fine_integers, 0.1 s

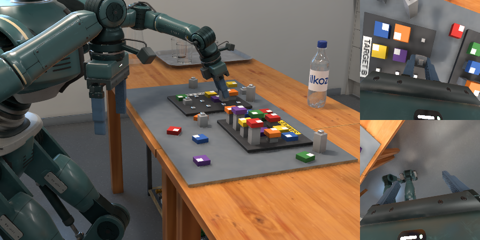R 355 -324 974, 0 0 -100, 0 -100 0, 110. L 487 414 807, 31 20 -93, 53 -85 0, 25. Base. Camera 678 -1183 1308, -20 92 -35, 98 21 0
35492,-32411,97372,-31416,-1,-3,11000,48743,41365,80715,-28720,-8144,-5504,2484,0,0,0

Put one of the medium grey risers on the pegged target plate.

35490,-32412,97372,-31416,0,-3,11000,48801,41285,80415,-28724,-8138,-5507,1712,12,15,1
